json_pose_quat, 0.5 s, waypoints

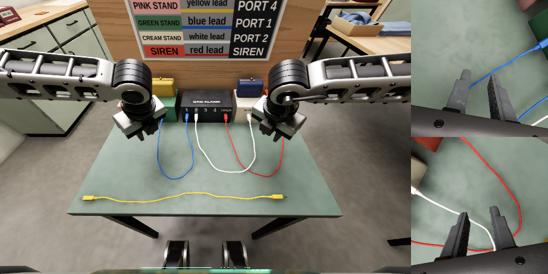R 411 -196 108, 24 -25 -94, -74 -68 -1, 28. L 413 180 108, 24 24 -94, 72 -69 0, 25. Base. Head 0 50. Camera 117 0 449, 64 0 -77, 0 -100 0
{"right": {"position": [0.411, -0.196, 0.108], "rotation": [0.066, 0.901, -0.397, 0.161], "gripper": 0.028}, "left": {"position": [0.413, 0.180, 0.108], "rotation": [0.067, -0.906, -0.387, -0.160], "gripper": 0.025}, "base": [0.000, 0.000, 0.000], "head": [0.001, 0.879]}

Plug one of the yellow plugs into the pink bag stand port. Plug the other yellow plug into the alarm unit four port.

{"right": {"position": [0.358, -0.205, 0.101], "rotation": [0.092, 0.837, -0.518, 0.147]}, "left": {"position": [0.359, 0.237, 0.100], "rotation": [0.092, -0.838, -0.516, -0.148], "gripper": 0.030}}
